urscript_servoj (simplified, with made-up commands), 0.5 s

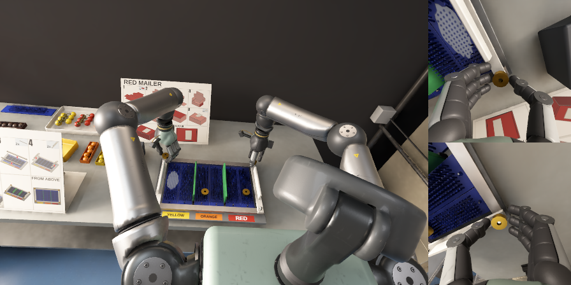R joints 107 6 -116 61 -79 28 167, 635 -83 46, -5 -1 -100, 91 -41 -4, 32, tips 0 -26 145, 23 24 147, 0 24 147, -23 24 147. L joints 116 28 -136 71 -69 34 10, 631 309 45, -6 0 -100, 50 87 -3, 33, tips 0 26 145, 23 -24 146, 0 -25 147, -23 -24 147. Torso joints 668. Base. Camera -81 181 806, 73 -8 -68, 0 -99 11
right: servoj([1.8640, 0.1129, -2.0248, 1.0642, -1.3774, 0.4876, 2.9100])
right: rq_move(189)
right: set_thumb([0.000, -0.026, 0.145])
right: set_index([0.023, 0.024, 0.147])
right: set_middle([0.000, 0.024, 0.147])
right: set_ring([-0.023, 0.024, 0.147])
left: servoj([2.0278, 0.4818, -2.3660, 1.2448, -1.2017, 0.5937, 0.1707])
left: rq_move(188)
left: set_thumb([0.000, 0.026, 0.145])
left: set_index([0.023, -0.024, 0.146])
left: set_middle([0.000, -0.025, 0.147])
left: set_ring([-0.023, -0.024, 0.147])
set_torso([0.668])
set_base([0.000, 0.000, 0.0000])

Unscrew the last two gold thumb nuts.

right: servoj([1.8616, 0.1230, -2.0143, 1.0784, -1.3735, 0.4783, 2.9287])
right: rq_move(194)
right: set_thumb([0.000, -0.024, 0.145])
right: set_index([0.023, 0.022, 0.147])
right: set_middle([0.000, 0.022, 0.147])
right: set_ring([-0.023, 0.022, 0.147])
left: servoj([2.0173, 0.4875, -2.3441, 1.2416, -1.2207, 0.5727, 0.1510])
left: rq_move(193)
left: set_thumb([0.000, 0.024, 0.145])
left: set_index([0.023, -0.023, 0.146])
left: set_middle([0.000, -0.023, 0.147])
left: set_ring([-0.023, -0.022, 0.147])
set_base([0.000, 0.000, -0.0002])
